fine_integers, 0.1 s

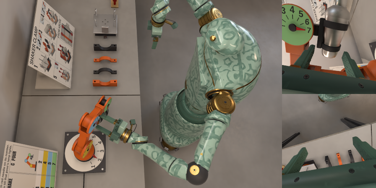R 381 -156 240, 0 0 -100, 0 100 0, 110. L 623 299 174, 90 -43 1, 24 46 -85, 67. Base. Camera 540 641 1310, -8 -40 -91, -99 -2 10
38113,-15610,24008,4,-31394,-8,11000,62303,29899,17420,-4770,16074,-11398,6701,0,0,0

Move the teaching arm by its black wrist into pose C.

38071,-15624,24022,3,-31405,-4,11000,59168,31444,17368,-4757,16081,-11402,6701,0,4,2
